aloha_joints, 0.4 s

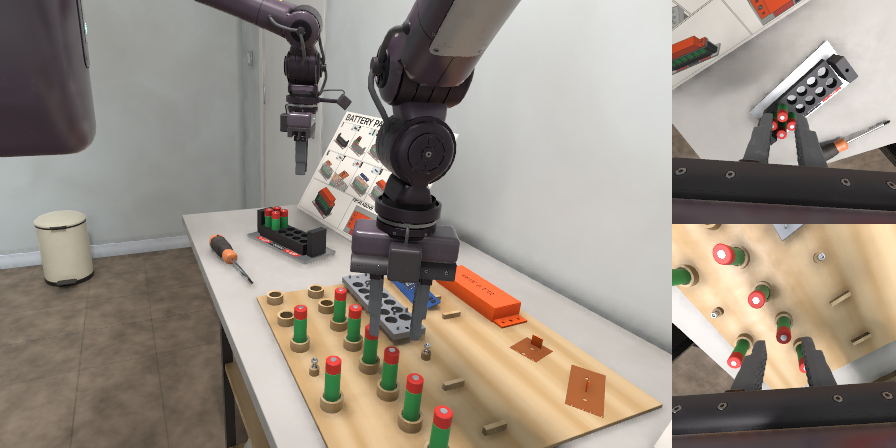R joints 103 38 -126 112 -60 -1 107, 416 -171 105, -1 -1 -100, 80 -60 0, 36. L joints 107 48 -123 81 -71 14 -91, 544 343 171, 0 0 -100, -54 -84 0, 23. Torso joints 839. Base. Camera 118 -520 389, 49 81 -34, 86 -50 5
[1.861, 0.834, -2.151, 1.414, -1.239, 0.243, -1.581, 0.21, 1.794, 0.664, -2.203, 1.952, -1.055, -0.011, 1.870, 0.33, 0.839, 0.000, 0.000, 0.000]

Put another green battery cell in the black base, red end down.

[1.858, 0.833, -2.152, 1.411, -1.238, 0.244, -1.583, 0.21, 1.721, 0.676, -2.157, 1.925, -1.074, -0.052, 1.842, 0.33, 0.840, 0.000, 0.000, 0.000]
